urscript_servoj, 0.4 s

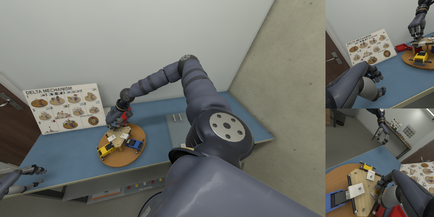R joints 95 58 -119 102 103 -30 -25, 517 -217 127, 0 0 -100, 53 85 0, 12, tips 14 33 124, 24 60 126, 6 59 125, -10 40 60, -21 40 55. L joints 36 31 -31 74 90 -56 -38, 612 143 101, -1 -47 -88, -68 65 -34, 20, tips 15 -30 124, 21 -64 126, 4 -64 125, -12 -65 122, -27 -67 110. Torso joints 796. Base. Head -55 46. Camera 96 -66 659, 40 -58 -72, -82 -57 0
servoj([1.6555, 1.0123, -2.0754, 1.7871, 1.8019, -0.5257, -0.4434]) # right
rq_move(224) # right
set_thumb([0.014, 0.033, 0.124]) # right
set_index([0.024, 0.060, 0.126]) # right
set_middle([0.006, 0.059, 0.125]) # right
set_ring([-0.010, 0.040, 0.060]) # right
set_little([-0.021, 0.040, 0.055]) # right
servoj([0.6243, 0.5399, -0.5396, 1.2873, 1.5708, -0.9778, -0.6649]) # left
rq_move(202) # left
set_thumb([0.015, -0.030, 0.124]) # left
set_index([0.021, -0.064, 0.126]) # left
set_middle([0.004, -0.064, 0.125]) # left
set_ring([-0.012, -0.065, 0.122]) # left
set_little([-0.027, -0.067, 0.110]) # left
set_torso([0.796])
set_base([0.000, 0.000, 0.0000])
set_head([-0.9679, 0.7982])

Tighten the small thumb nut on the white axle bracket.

servoj([1.6005, 1.0431, -2.0192, 1.9504, 1.0319, -0.6004, 0.6123]) # right
rq_move(255) # right
set_thumb([0.018, 0.049, 0.119]) # right
set_index([0.022, 0.051, 0.123]) # right
set_middle([0.006, 0.054, 0.122]) # right
set_ring([-0.010, 0.041, 0.057]) # right
set_little([-0.022, 0.042, 0.051]) # right
servoj([0.6218, 0.5385, -0.5385, 1.2822, 1.5734, -0.9765, -0.6724]) # left
rq_move(203) # left
set_little([-0.027, -0.068, 0.110]) # left
set_torso([0.798])
set_base([0.000, 0.000, -0.0002])
